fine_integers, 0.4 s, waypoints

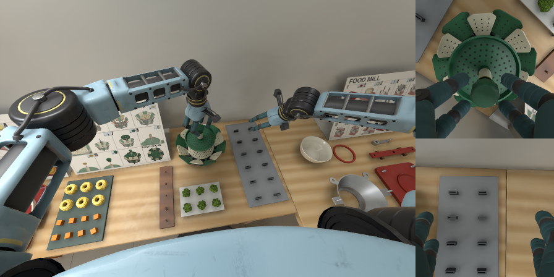R 495 -320 174, 42 2 -91, 4 -100 0, 112, tips 18 -66 131, 19 65 131, -19 65 132, -19 -65 131. L 492 -37 203, -1 0 -100, -61 79 1, 35, tips 18 26 131, 19 -25 131, -19 -25 131, -19 25 131. Base. Head -9 57. Camera 123 -13 697, 53 -8 -84, -15 -99 0
49479,-31957,17413,-30590,-630,-6809,11170,1842,-6603,13123,1857,6540,13129,-1857,6549,13159,-1857,-6547,13119,49213,-3698,20332,10148,-29584,-14,3482,1832,2568,13094,1857,-2534,13117,-1857,-2532,13077,-1857,2538,13100,0,0,0,-1517,9984

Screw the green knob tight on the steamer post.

49460,-31950,17416,-30602,-633,-6812,11170,1845,-6559,13124,1857,6604,13169,-1857,6588,13144,-1857,-6593,13160,49205,-3685,20218,17111,-26166,0,3431,1830,2550,13069,1857,-2496,13098,-1857,-2504,13056,-1857,2504,13081,-7,16,1,-1503,9979
